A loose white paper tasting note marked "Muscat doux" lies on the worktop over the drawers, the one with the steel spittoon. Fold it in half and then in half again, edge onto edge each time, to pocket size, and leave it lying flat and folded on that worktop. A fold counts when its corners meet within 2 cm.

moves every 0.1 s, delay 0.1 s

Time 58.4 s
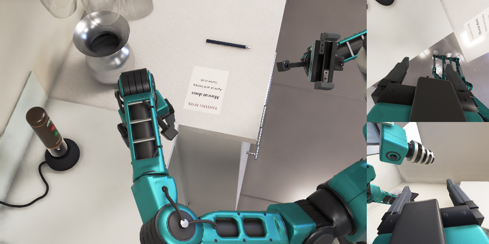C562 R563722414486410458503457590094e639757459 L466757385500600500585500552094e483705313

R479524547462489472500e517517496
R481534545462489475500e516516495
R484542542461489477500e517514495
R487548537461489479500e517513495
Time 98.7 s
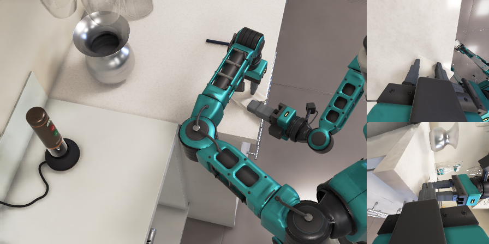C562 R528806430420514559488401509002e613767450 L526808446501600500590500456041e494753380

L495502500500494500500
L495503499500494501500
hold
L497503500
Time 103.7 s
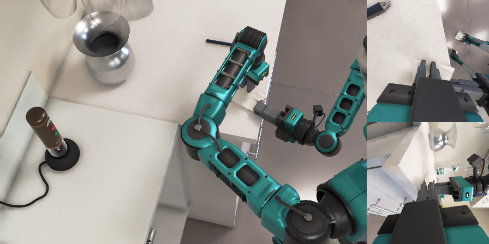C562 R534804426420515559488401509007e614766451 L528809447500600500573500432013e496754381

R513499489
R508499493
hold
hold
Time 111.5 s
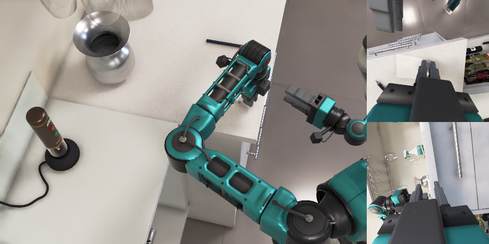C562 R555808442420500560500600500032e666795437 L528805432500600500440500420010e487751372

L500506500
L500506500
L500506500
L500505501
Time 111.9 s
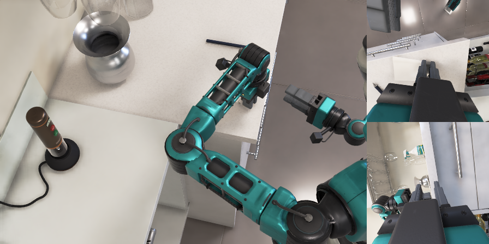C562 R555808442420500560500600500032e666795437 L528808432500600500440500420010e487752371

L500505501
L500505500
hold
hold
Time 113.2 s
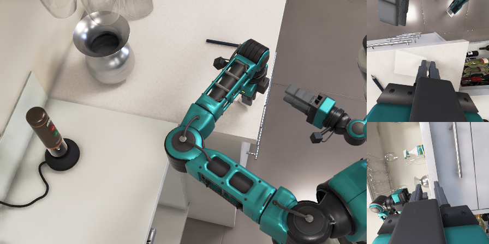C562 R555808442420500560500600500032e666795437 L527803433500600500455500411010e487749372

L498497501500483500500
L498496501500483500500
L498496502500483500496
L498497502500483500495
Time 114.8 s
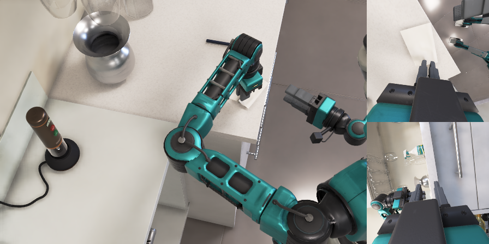C562 R555808442420500560500600500032e666795436 L523801435500600500555500416004e487749371

L497500501500483500500
L497500502500483500500
L498500502500483500500
L498500501500485500500
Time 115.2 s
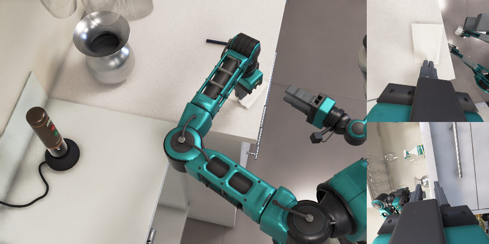C562 R555808442420500560500600500032e666795436 L522801436500600500575500434002e487749371

L499502501500491500500
L499503500
hold
L500501500500500500500
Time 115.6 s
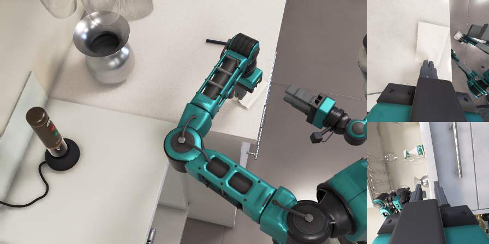C562 R555808442420500560500600500032e666795436 L522802436500600500580500440002e487749371

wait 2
L502504499500500500495
L502507499
L501508500
L501507500
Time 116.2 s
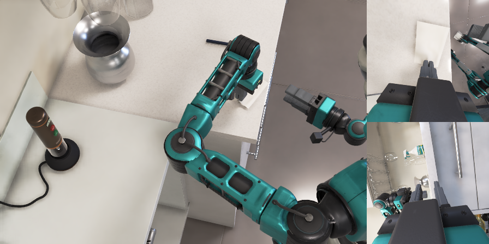C562 R555808442420500560500600500032e666795436 L522804436500600500580500440000e487751371

L501506500
L500505500
L500506500
L500506499
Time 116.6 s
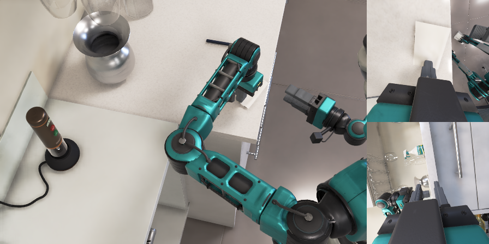C562 R555808442420500560500600500032e666795436 L523807436500600500580500440000e487752371

L500506500
L499505500
L500504500
L500504500
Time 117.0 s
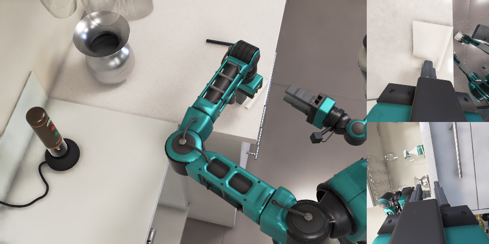C562 R555808442420500560500600500032e666795436 L523808436500600500580500440000e487753371

hold
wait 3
L500500500
L500496500500500500514
L499492500500500500507
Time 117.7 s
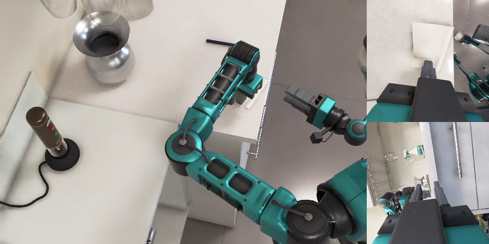C562 R555808442420500560500600500032e666795436 L523808436500600500580500440000e487753371

L498490499500500500511
L494491498
L490493497500500500506
L487497496e494495494
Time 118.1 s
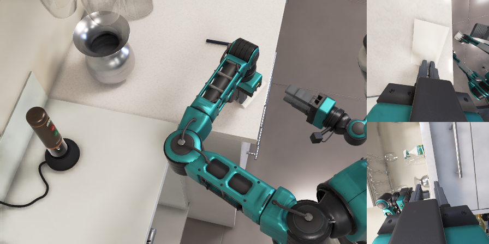C562 R555808442420500560500600500032e666795436 L521805435500600500580500440004e486751370

Re499499503 L488500496
L491501497
L495502498
L498503499
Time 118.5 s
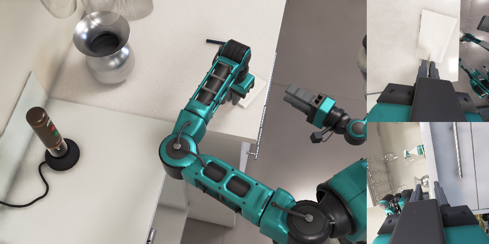C562 R555808442420500560500600500032e665794437 L516804433500600500580500440018e484750367

hold
hold
hold
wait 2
L497502503500502500500
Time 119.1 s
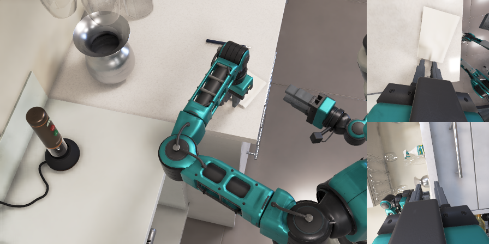C562 R555808442420500560500600500032e665794437 L516805433500600500580500440018e484750367

L494505505500503500500
L496507504
L499507501
L500505500
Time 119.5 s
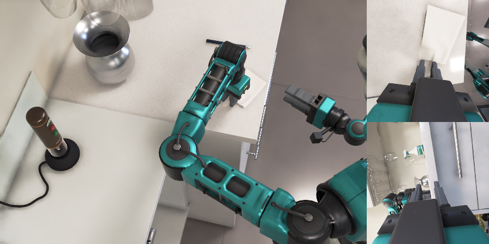C562 R555808442420500560500600500032e665794437 L514807435500600500579500438018e484751368

L500505500
L500504500
L500502500
L500502500
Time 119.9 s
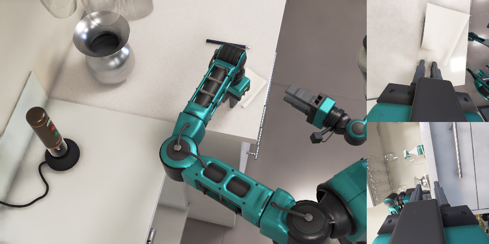C562 R555808442420500560500600500032e665794437 L514809435500600500579500438018e484752368

L501502500
L503502499
L506502498
L507502498
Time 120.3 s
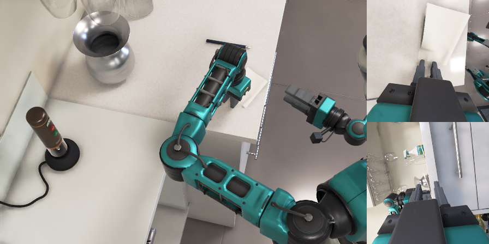C562 R555808442420500560500600500032e665794437 L516809435500600500579500438018e484752368

L507502497500499500500
L507502497
L507502497
L508502497
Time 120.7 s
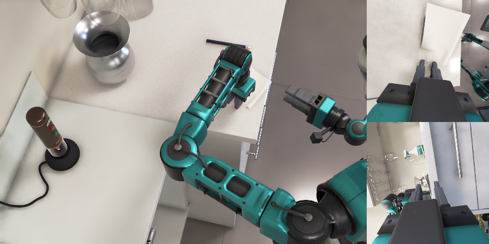C562 R555808442420500560500600500032e665794437 L519809434500600501579500439018e485752368

L508502497499499500500
L507502497
L507502497
L507501497
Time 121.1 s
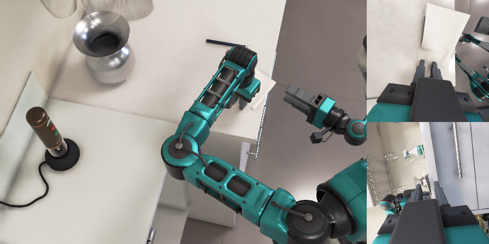C562 R555808442420500560500600500032e665794437 L522809433500600500580500440018e485753369

L507501497
hold
L501501499500499500500
hold
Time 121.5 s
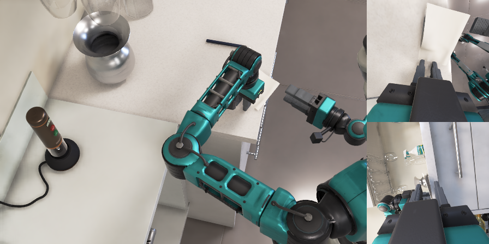C562 R555808442420500560500600500032e665794437 L524809432500600500580500440018e485753369

hold
R496499503502501498503
R492497506504502496496
R490497508505502496500
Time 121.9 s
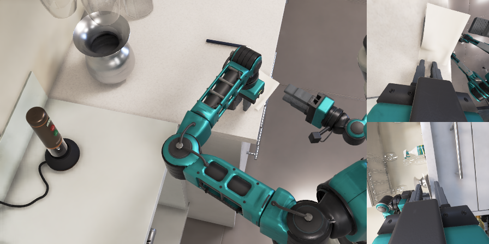C562 R553808443421500561503600503033e663795438 L524809432500600500580500440018e485753369

R490497508505502496493
R491498508
R492499507501500499500
R492500507
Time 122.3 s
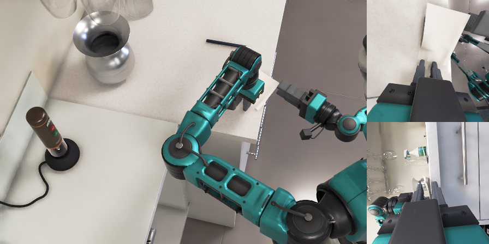C562 R549807446422500562507599508026e659795439 L524809432500600500580500440018e485753369

R492501508500500500496 L500501500
R492501507
R493501506
R496500504
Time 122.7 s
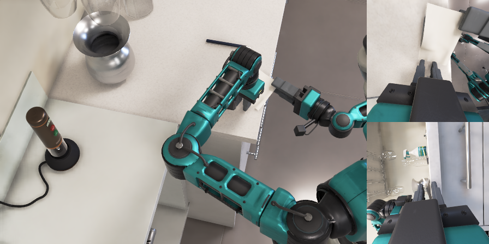C562 R546807449422500563506599508022e657795439 L524809432500600500580500440018e485753369

hold
hold
R500501500500500500478
hold
hold
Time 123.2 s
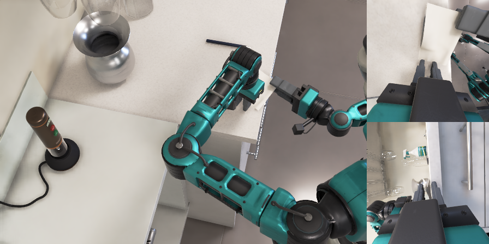C562 R545807450422500562506599508021e657795439 L524809432500600500580500440018e485753369

hold
hold
hold
hold
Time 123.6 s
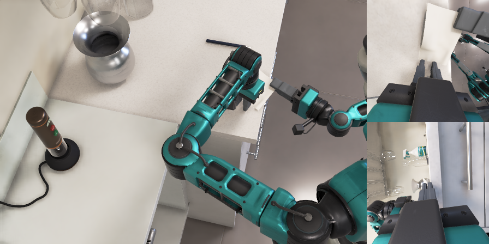C562 R545807450422500562506599508002e657795439 L524809432500600500580500440018e485753369

hold
L500498500500502500500
L500494500500504500500
L501489502
L502487505500501500500
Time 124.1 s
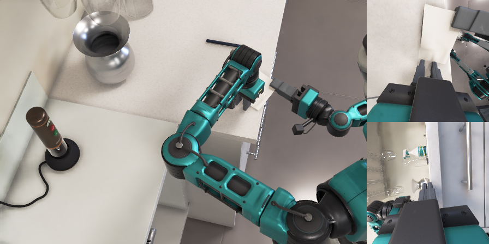C562 R545807450422500562506599508002e657795439 L524806432500600500578500438018e485752369

L505488509
L508490512
L510494514
L510498515
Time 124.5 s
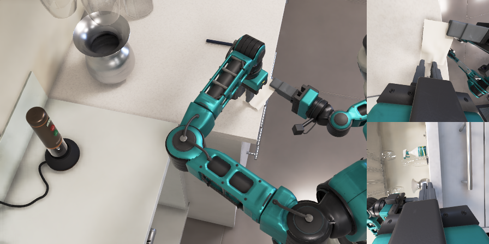C562 R545807450422500562506599508002e657795439 L527802437500600500578500437018e489750374

L508503512
L506506508
L503509504
L501510501
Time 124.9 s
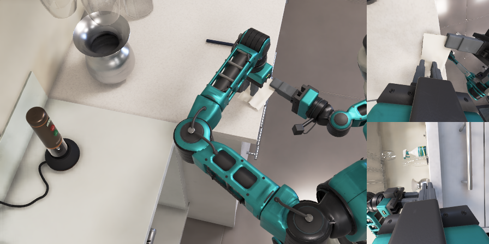C562 R545807450422500562506599508002e657795439 L529804441500600500578500437018e492751378

L500509499
L499508499
L499508500
L500507500
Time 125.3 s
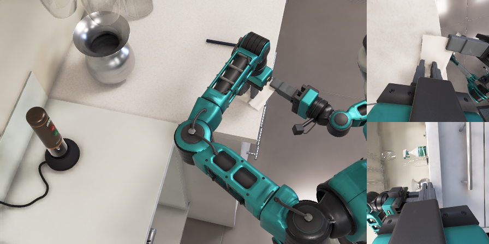C562 R545807450422500562506599508002e657795439 L529808441500600500578500437018e492753377

L500504500
hold
hold
hold
R499498500505500495500
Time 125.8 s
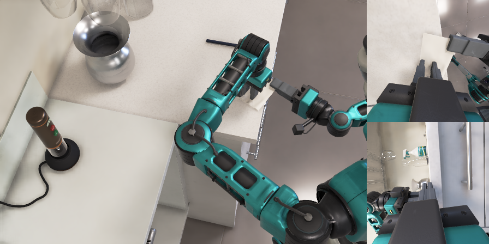C562 R545807450422500562506599508002e657795439 L529808441500600500578500437018e492753377

R499497499511500491500
R499496499512500489500e495494507
R498495499512500489500e495493508
R498494498512500489500
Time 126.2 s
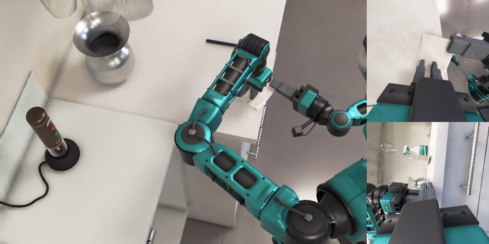C562 R545805449422500563521594526002e655793442 L529808441500600500578500437018e492753377

R499494498512500489500
R498495498512500489500
R498495498512500489500
R498495498512500489500
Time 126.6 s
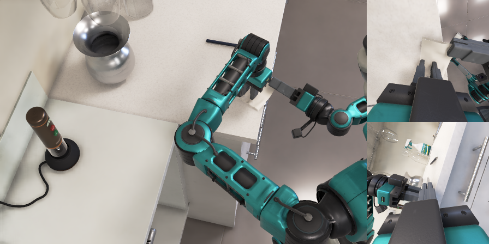C562 R544803448422501563535583543002e653791444 L529808441500600500578500437018e492753377

R498495497512500489500
R497495497512500489500
R497496497512500489500e493493506
R498497497512500489500e493492506
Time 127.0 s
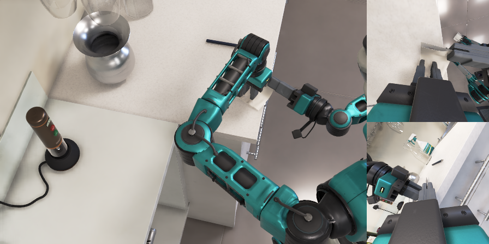C562 R543801447422501563547567557002e650788446 L529808441500600500578500437018e492753377

R497496497512500489500e493494506
R497496497512499489500
R497497497512499489500
R497497496512500489500
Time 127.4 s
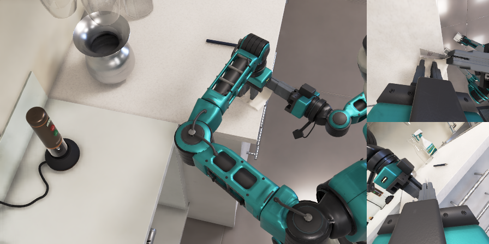C562 R542799446422501562556546569002e647786448 L529808441500600500578500437018e492753377

R496497495511500489500
R496497496511500489500
R497498497512500489500
R497498496512499489500
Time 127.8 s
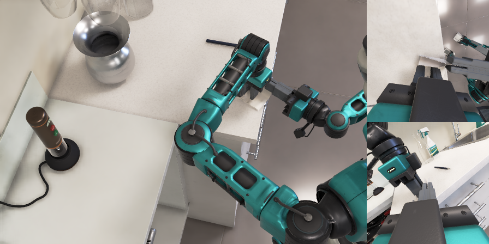C562 R540798444422502563561523575002e643784449 L529808441500600500578500437018e492753377

R497498496511499489500e491491505
R498499498506500493500
R499500499502500498500 L500502500500500500497
L500502500500500500509
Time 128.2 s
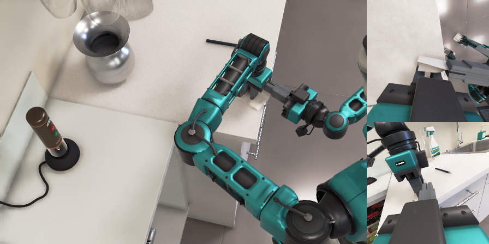C562 R539797442422503562563509578002e641782450 L529808441501600500578500437018e492753377

R500500500500500500500
hold
hold
hold
L499499500
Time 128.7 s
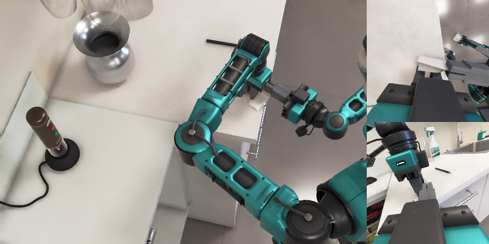C562 R539797442422503562563509578002e641782450 L529808441501600500578500437017e492753377

L499497500
L498493498
L497491496e496492497
L493491492
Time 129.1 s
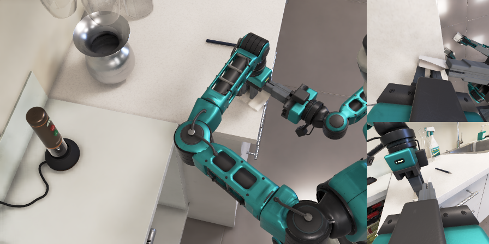C562 R539797442422503562562509578002e641782450 L528806441501600500578500437017e491752376

L491492489
L489496487
L490499487
L493503490
